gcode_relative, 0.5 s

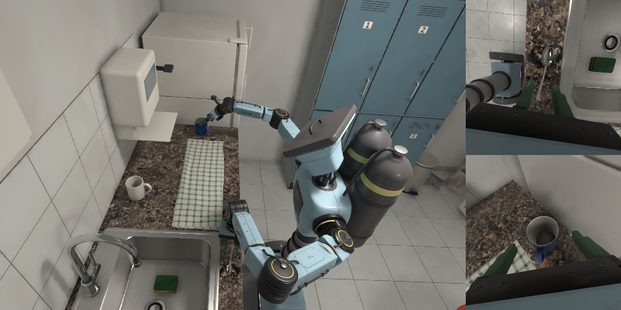R 537 -664 124, 59 -36 -72, -50 -87 2, 110. L 378 176 62, 2 17 -99, 99 -14 -1, 35. Camera 453 773 1064, -5 -76 -65, -100 0 8

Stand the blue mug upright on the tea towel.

T1 G91 G1 X35.9 Y-22.9 Z-54.9
T2 G91 G1 X0.0 Y0.1 Z0.0
